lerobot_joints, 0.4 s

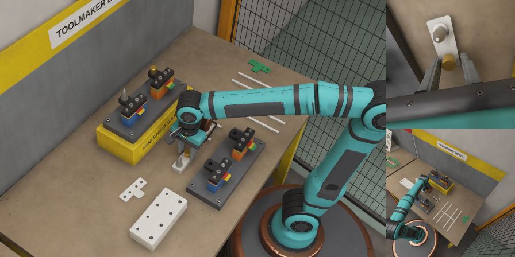R joints -16 -13 120 0 73 115, 493 124 35, 0 0 -100, 99 -16 0, 36. Camera 147 1043 1292, 22 -62 -76, -91 -41 7
{"j1.pos": -16.0, "j2.pos": -12.9, "j3.pos": 120.2, "j4.pos": -0.1, "j5.pos": 72.7, "j6.pos": 115.0, "grip.pos": 33}

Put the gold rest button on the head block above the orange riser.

{"j1.pos": -16.2, "j2.pos": -13.1, "j3.pos": 120.4, "j4.pos": -0.1, "j5.pos": 72.7, "j6.pos": 115.2, "grip.pos": 33}
